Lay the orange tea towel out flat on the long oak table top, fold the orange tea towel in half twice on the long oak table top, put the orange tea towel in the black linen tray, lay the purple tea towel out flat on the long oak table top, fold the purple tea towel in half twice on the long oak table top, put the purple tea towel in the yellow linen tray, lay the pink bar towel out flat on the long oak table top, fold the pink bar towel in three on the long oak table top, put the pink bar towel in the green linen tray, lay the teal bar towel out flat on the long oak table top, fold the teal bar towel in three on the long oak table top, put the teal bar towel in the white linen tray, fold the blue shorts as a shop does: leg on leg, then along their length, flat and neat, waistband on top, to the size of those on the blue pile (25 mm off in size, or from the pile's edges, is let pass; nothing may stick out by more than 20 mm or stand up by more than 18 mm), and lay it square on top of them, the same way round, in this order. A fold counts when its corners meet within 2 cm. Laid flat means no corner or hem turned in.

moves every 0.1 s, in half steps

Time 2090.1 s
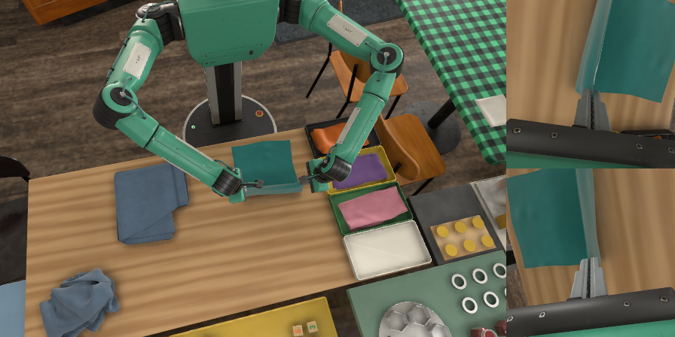C566 R503794357527593524515520403002e414698381 L557799366467593514484480597002e616712435

R493456546486500499500e465472513 L492454545486500499500
R493456546488500499500e475466514 L492454543488500499500
R492454545490500499500e480458516 L492452543490502497500
R490456545492500499500e482456518 L492454543492502497500
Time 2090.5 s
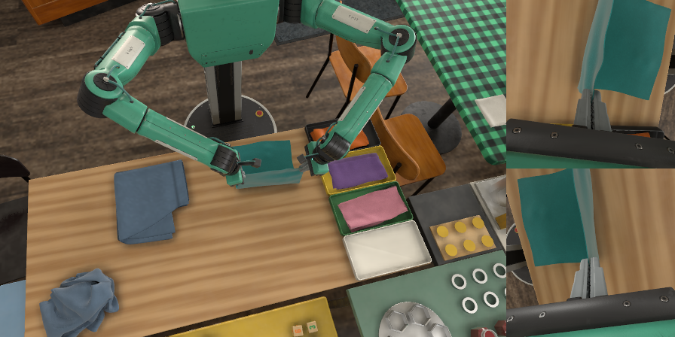C566 R501785367528595515515511402002e407689385 L556790375468595505485490598002e623703444

R491456547492500499500e484456521 L492454543492500499500
R492456545492500497500e486456523 L494456544492500499500
R492456545490500499500e484460523 L493456546492500499500
R492454543490498499500e476478516 L492456545492500499500
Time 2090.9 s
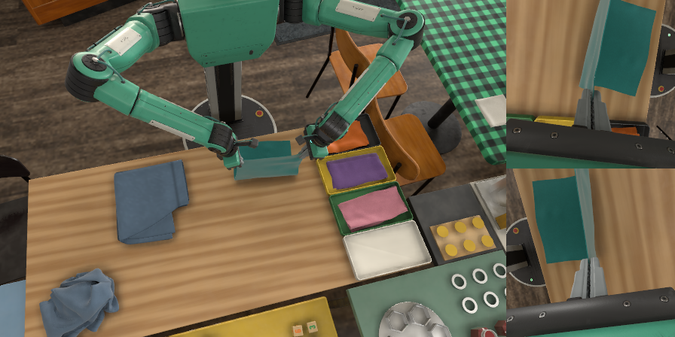C566 R500776376530595508515504401002e403679390 L554780384469595499484496599002e628696453

R492458539492498499500e475488514 L490460543492500499500
R493474525 L493474527494500497500
hold
hold
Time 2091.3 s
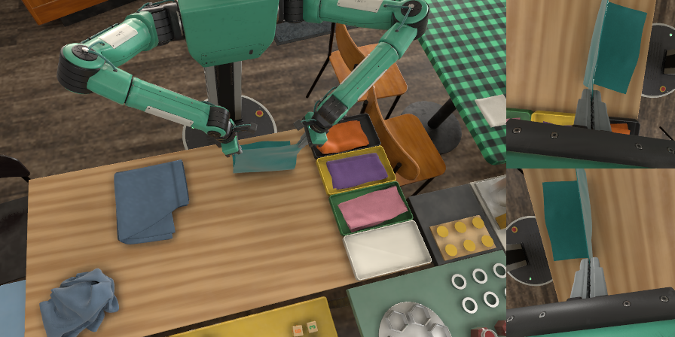C566 R499770382530595505516500401002e399677393 L553775390470595495484501599002e630693458

hold
hold
hold
hold
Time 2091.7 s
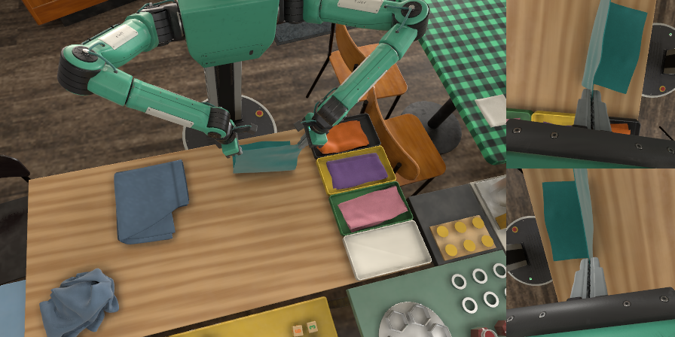C566 R499770382530595505516501401002e399677393 L553775390470595495484500599002e630693458

R500498504
R500498502
hold
R498498502
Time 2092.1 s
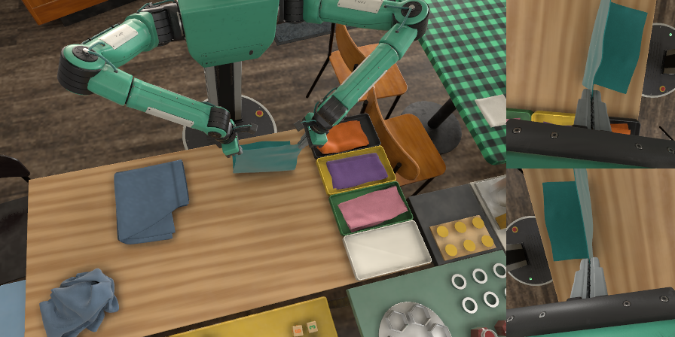C566 R499770382530595505516501401002e400677393 L553775390470595495484500599002e630693458

hold
hold
hold
hold
hold
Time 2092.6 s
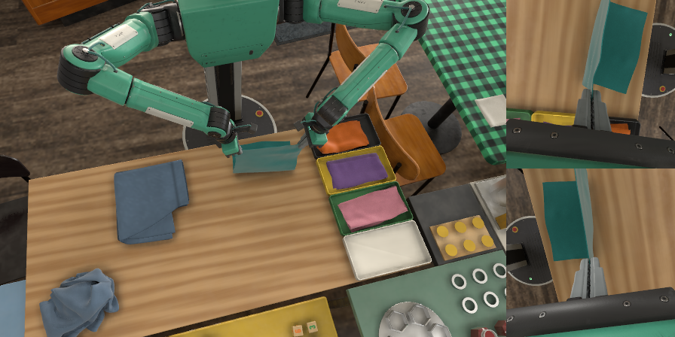C566 R499770382530595505516501401002e399677393 L553775390470595495484500599002e630693458

R498498498 L498498498 B498501500
R499498494 L499498494 B496501500
R499498492 L501498492 B495501500
R499498490498500500500 L501498490 B493501500
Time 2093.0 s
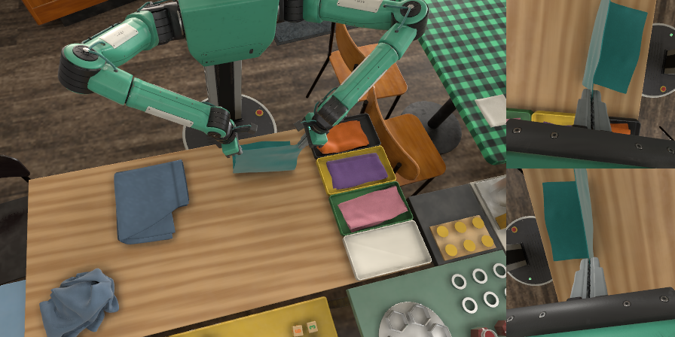C566 R499770382530595505516500401002e399677394 L553775390470595495484500599002e630693458

R500498484 L500498484 B491502500
R500498480 L500498482 B490503499
R500498478 L500498478 B489503499
R502498476 L501500474 B487503500
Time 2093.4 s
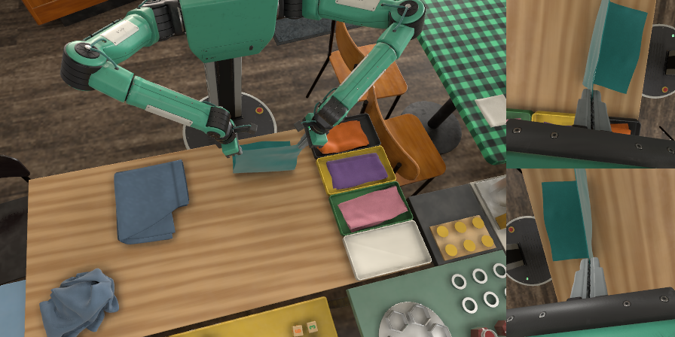C566 R499770381530595505516500401002e399679397 L553775390470595495485500599002e628694460

R501498472 L501498474 B485503500
R501498474 L501496474 B485503499
R501498472 L499498472 B485503499
R499498468 L499500470e484502476 B484504500
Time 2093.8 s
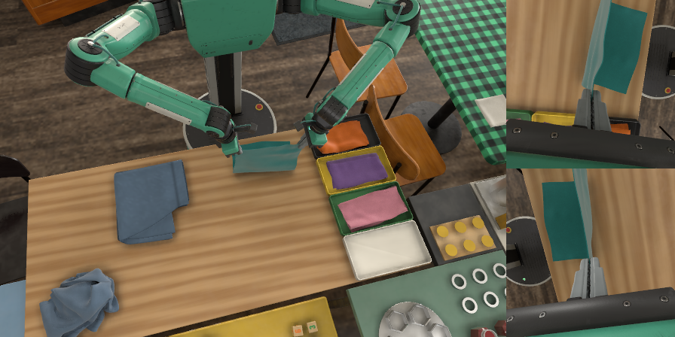C566 R499770381530595505516500401002e399681403 L553775390470595495485500599002e625695462

R499500468 L501500468e484502476 B484504500
R501498470 L501498470e484506478 B484503500
R501498472 L501498472e484508478 B485503499
R499498472 L501498472e486508479 B485504499
